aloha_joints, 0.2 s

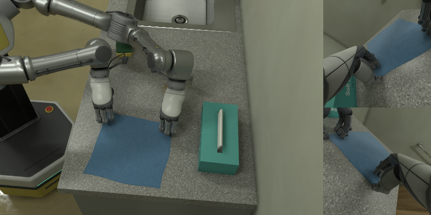R joints 102 -6 -77 46 -117 98 -75, 611 232 21, 0 0 -100, 81 -59 0, 30, tips 15 28 134, 25 73 135, 6 74 135, -11 74 131. L joints 56 49 -25 70 81 -80 -32, 775 360 18, 0 0 -100, -62 78 0, 29, tips 15 -28 134, 25 -73 135, 6 -74 135, -11 -74 131. Torso joints 649. Camera 1247 -91 1003, -44 40 -81, 65 76 2
[0.984, 0.850, -0.431, 1.224, 1.411, -1.397, -0.557, 0.28, 0.015, -0.028, 0.134, 0.025, -0.073, 0.135, 0.006, -0.074, 0.135, -0.011, -0.074, 0.131, 1.785, -0.100, -1.341, 0.803, -2.050, 1.709, -1.300, 0.28, 0.015, 0.028, 0.134, 0.025, 0.073, 0.135, 0.006, 0.074, 0.135, -0.011, 0.074, 0.131, 0.649]

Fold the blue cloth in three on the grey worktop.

[0.981, 0.848, -0.432, 1.224, 1.410, -1.394, -0.558, 0.28, 0.015, -0.028, 0.134, 0.025, -0.074, 0.135, 0.006, -0.074, 0.135, -0.011, -0.074, 0.131, 1.782, -0.100, -1.343, 0.804, -2.052, 1.707, -1.299, 0.29, 0.015, 0.027, 0.134, 0.025, 0.073, 0.135, 0.006, 0.074, 0.134, -0.011, 0.074, 0.131, 0.649]
